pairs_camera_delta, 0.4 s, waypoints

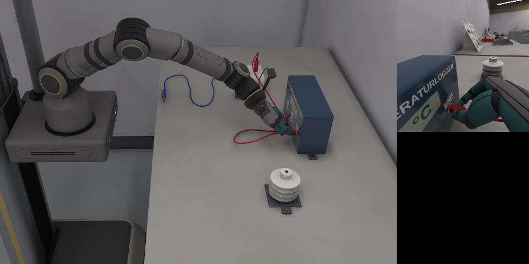R 255 -3 1260, 74 54 40, 1 59 -81, 0, tips 12 31 104, 13 49 105, 6 38 53. Base. Camera 791, 1 -80 -59

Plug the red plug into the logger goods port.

position x=-4 y=+0 z=+0 rotation rx=+0.1 ry=-0.2 rz=-0.3 thumb thumb_x=+5 thumb_y=+28 thumb_z=-14 index index_x=+6 index_y=-28 index_z=-16 middle middle_x=+0 middle_y=+0 middle_z=+0 | base forward=+0 left=+0 turn_left=+0.0
